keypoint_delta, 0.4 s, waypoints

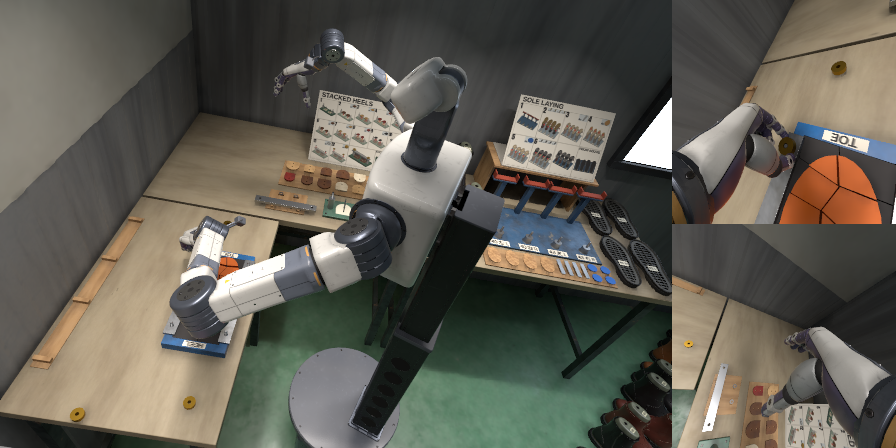R -38 634 1244, 0 100 0, -90 0 44, 96, tips 15 -12 123, 21 106 124, 4 106 125, -13 107 122, -28 104 102. L -260 1013 874, 0 100 0, 67 0 -74, 13, tips 13 -27 124, 17 -65 125, 7 -45 69, -10 -42 62, -22 -41 56. Camera 1066, 11 68 73, 99 -16 0

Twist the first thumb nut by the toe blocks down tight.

R501500500500500501499500500 L500500500493501510510501491t494487498i507512497m500500499l500500500
